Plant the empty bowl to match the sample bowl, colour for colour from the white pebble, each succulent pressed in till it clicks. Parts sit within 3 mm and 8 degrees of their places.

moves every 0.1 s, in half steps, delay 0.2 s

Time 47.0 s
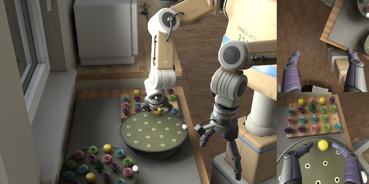C531 R515715565509582557599498487052t500465646i500534647e520617558 L552669439501600500455500589126t500575646i500426647e601580424

R502492507476502503500
R502490507472502503500
R503490505470500503500
R504490506467500504500e469490589
R504490508467500504500e474502599
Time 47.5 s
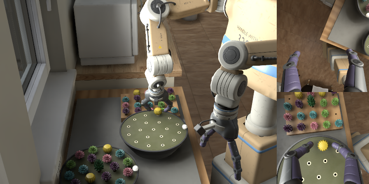C531 R515714565506592538599499487052t500465646i500534647e511609575 L552669439501600500455500589126t500575646i500426647e601580424

R502492507470500503500e484508594
R501492504472500503500
R503492505476502503500
R503492503478502503500
R504494501484500503500
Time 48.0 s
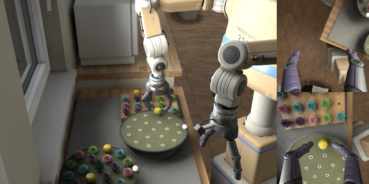C531 R515712566503599510599499487052t500465646i500534647e507609599 L552669439501600500455500589126t500575646i500426647e601581424

R504496501489500503500
R502496501494500500500
hold
hold
hold
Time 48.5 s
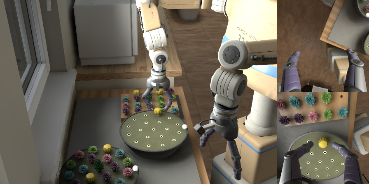C531 R515712566501600499599499487052t500465646i500534647e507609607 L552669439501600500455500589126t500575646i500426647e601581424

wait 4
R503498499
hold
hold
R504498501
Rt500504500i500496500
R504504501i500493499
R504512499i500497500
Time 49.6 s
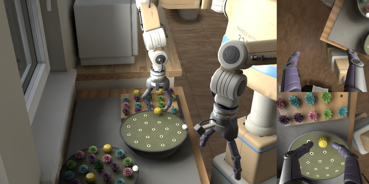C531 R515712566501600499599499487051t500465646i500533647e507609607 L552669439501600500455500589126t500575646i500426647e601581424

R504516499t500505499i500492498
R504512499t500501500i500501500
R504506499
hold
R502498501
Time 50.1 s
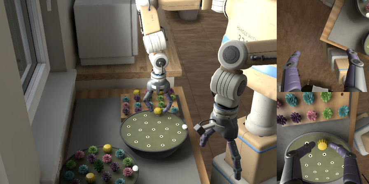C531 R516716566501600499599499487040t500471645i500527646e507612606 L552669439501600500455500589126t500575646i500426647e601581424

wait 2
Rt500504500i500496500
hold
Rt500504500i500496500
Rt500504500i500496500
Rt500504500i500496500
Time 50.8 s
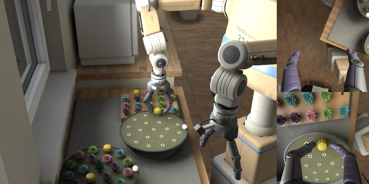C531 R516716566501600499599499487036t500473646i500526646e507612606 L552669439501600500455500589126t500575646i500426647e601581424

Rt500499500i500496500
Rt500499500i500499500
Rt500510497i500487496
Rt500521493i500474489
Rt500527489i500465482
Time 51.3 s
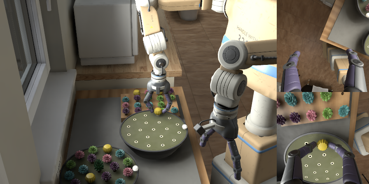C531 R516716566501600499599499487032t500474646i500523646e507612606 L552669439501600500455500589126t500575646i500426647e601581424

Rt500525489
Rt500525489i500464482
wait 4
R504500499
R503502499
R502502501
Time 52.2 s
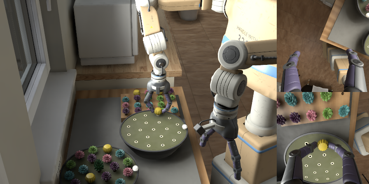C531 R515716566501600499599499487027t500478645i500521646e507612606 L552669439501600500455500589126t500575646i500426647e601581424

R504502501
R504504501
hold
hold
hold
R504500499
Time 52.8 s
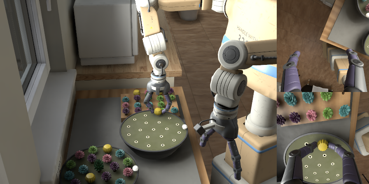C531 R515716566501600499599499487027t500478645i500521645e507612606 L552669439501600500455500589126t500575646i500426647e601581424

R504496499
R504494499
R504494499
hold
hold
R504494499 L504498499
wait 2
Rt500513495i500481493
Rt500500499i500499500
Rt500498500i500502500
Rt500497500i500504500
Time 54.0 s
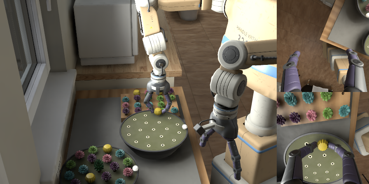C531 R515716566501600499599499487028t500477645i500521646e507612606 L552669439501600500455500589126t500575646i500426647e601581424

Rt500496500i500506500
R502496501t500495500i500506500
Rt500497500
hold
Ri500501501
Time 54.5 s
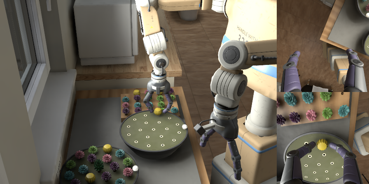C531 R516716565501600499599499487041t500470646i500528646e507612606 L552669439501600500455500589126t500575646i500426647e601581424

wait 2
R502484501
R502470501
R501460503500502500500
R498454508500504500500
R487462527500510500500
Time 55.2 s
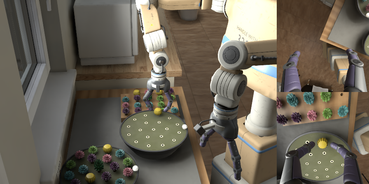C531 R516712566501600499599499487043t500470646i500529647e507608607 L552669439501600500455500589126t500575646i500426647e601581424

R473476546500518500500
R462488559500524500500
R457496568500530500500e520510569
R456498570500534500500
R459498569500536500500
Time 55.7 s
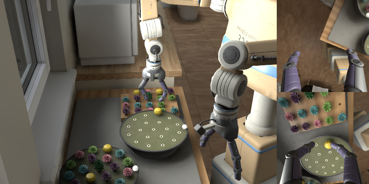C531 R508705576501600498596499471043t500470646i500529647e511606623 L552669439501600500455500589126t500575646i500426647e601581424

R460500567502534501500
R460504565502532501500
R468526555501530503500
R477550539501526503500
R489558520499518502500
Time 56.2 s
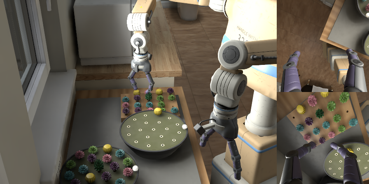C531 R497707595501600498582498442043t500470646i500529647e517609636 L552669439501600500455500589126t500575646i500426647e601581424

R498558506499510502500
R502548501
R504540499
R504530499
R503518499
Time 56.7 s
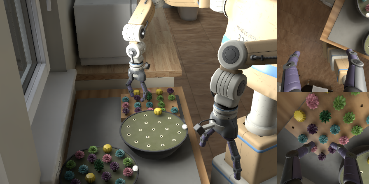C531 R494722599500600498574498433043t500470646i500529647e516616633 L552669439501600500455500589126t500575646i500426647e601581424

R503506499
R503500499500502500500
hold
hold
hold
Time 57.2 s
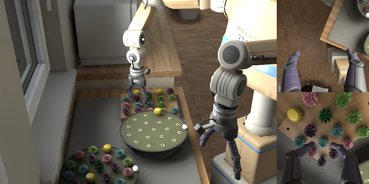C531 R494727599500600498574498432043t500470646i500529647e515618632 L552669439501600500455500589126t500575646i500426647e601581424

hold
hold
R503494499
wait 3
R503502497
R503506497
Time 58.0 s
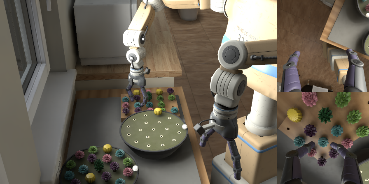C531 R494726599500600498574498432043t500470646i500529647e515618632 L552669439501600500455500589126t500575646i500426647e601581424

R503508499
R504508499
R504508499
R503506499
hold
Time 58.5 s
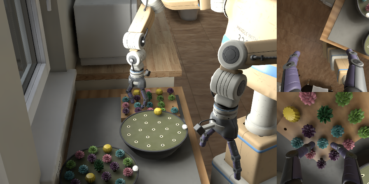C531 R494729599500600498574498432043t500470646i500529647e515620630 L552669439501600500455500589126t500575646i500426647e601581424

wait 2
Rt500504501i500495500
hold
Rt500505500i500494500
Rt500506500i500494500
Rt500506500i500495500
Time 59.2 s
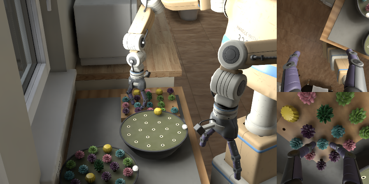C531 R494730599500600498574498432034t500474646i500525647e515620630 L552669439501600500455500589126t500575646i500426647e601581424

Rt500501500i500498500
Rt500509497i500485495
Rt500519492i500471487
Rt500526488i500463480
Ri500464481
Rt500526489i500463481
R502490501t500525489
R502480501
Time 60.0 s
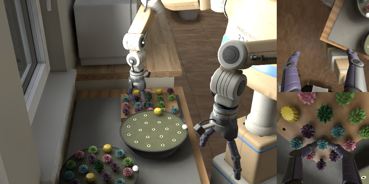C531 R494730599500600498574498432026t500478645i500521646e515620630 L552669439501600500455500589126t500575646i500426647e601581424

R504466499
R504454499
R503440499
R501426496500498500500
R500420485
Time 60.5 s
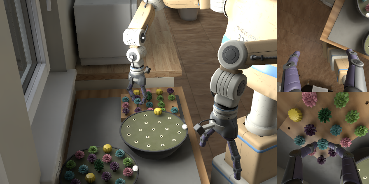C531 R494722599500600498574499432026t500478646i500521646e516615634 L552669440501600500455500589126t500575646i500426647e601581424

R499416470
R497428451503498499500
R494448429503496499500
R492470413501496498500
R492486407500496500500
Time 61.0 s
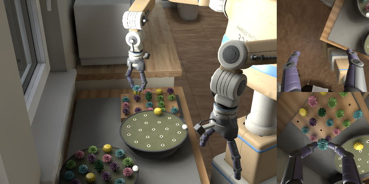C531 R493702591499600498575499434026t500478646i500521646e514607630 L552669440501600500455500589126t500575646i500426647e601581424

R494494408500496500500e472496411
R493496410e477496409
R492496407500496500500
R492498409
R490498408499496502500
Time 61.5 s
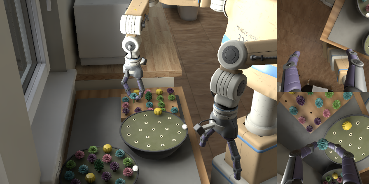C531 R490700565500600498577499436026t500478646i500521646e507606606 L552669439501600500455500589126t500575646i500426647e601580424

R490498406
R491498411497498501500
R493498418497498501500
R495510437499498502500
R498528466
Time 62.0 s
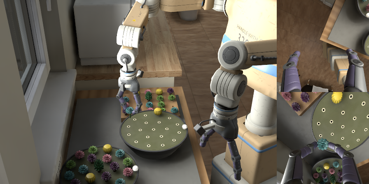C531 R487700540501600498579498438026t500478645i500521646e509608581 L552669439501600500455500589126t500575646i500426647e601580424

R500534487
R501528498
R501516503
hold
hold
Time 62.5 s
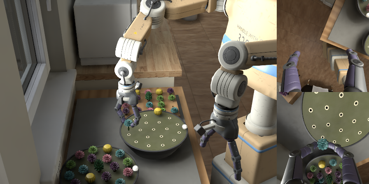C531 R486707533500600498579499439026t500478645i500521646e512614573 L552669439501600500455500589126t500575646i500426647e601580424

hold
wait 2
R503498505
hold
hold
R503496503
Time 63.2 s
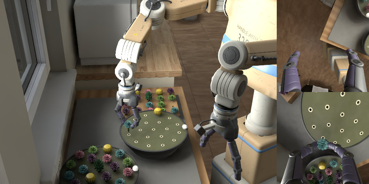C531 R486708533500600498579499439026t500478645i500521646e512614574 L552669439501600500455500589126t500575646i500426647e601580424

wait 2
R505500504
R505502504
R505504504
R504508501
R504510501
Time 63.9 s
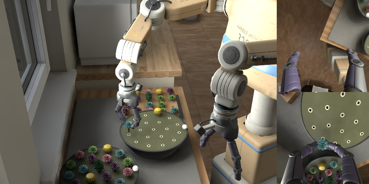C531 R486709533500600498579499439026t500478645i500521646e511614574 L552669439501600500455500589126t500575646i500426647e601580424

R503510503
R503510503
R504508501
R504504501
hold
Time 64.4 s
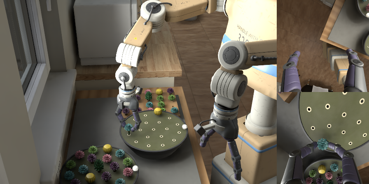C531 R486712533500600498579499439026t500478645i500521646e512617573 L552669439501600500455500589126t500575646i500426647e601580424

hold
R503496503
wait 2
R503502503
R503506503
R503510503
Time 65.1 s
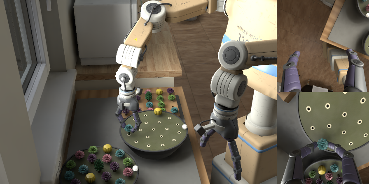C531 R486713533500600498579499439026t500478645i500521646e512617573 L552669439501600500455500589126t500575646i500426647e601580424

R503510503
R503508503
R503508503
R503506503
R505504504
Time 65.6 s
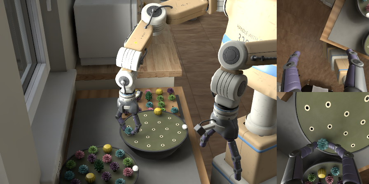C531 R486716533500600498579499439026t500478645i500521646e513620572 L552669439501600500455500589126t500575646i500426647e601580424

R505504504
R505504504
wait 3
R505500504
R505498504
R505494504
hold
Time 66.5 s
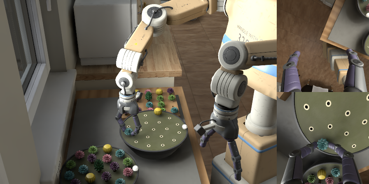C531 R486717533500600498579499439026t500478645i500521646e513620572 L552669439501600500455500589126t500575646i500426647e601580424

R505494504
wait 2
Rt500513496i500480493
Rt500501500i500499500
Rt500498500i500502500
Rt500496500i500504500
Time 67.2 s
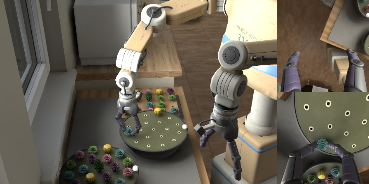C531 R486717533500600498579499439028t500477646i500521647e513620572 L552669439501600500455500589126t500575646i500426647e601580424

Rt500494499i500507499
R503496503t500493500i500507500
Rt500497500i500504500
hold
hold
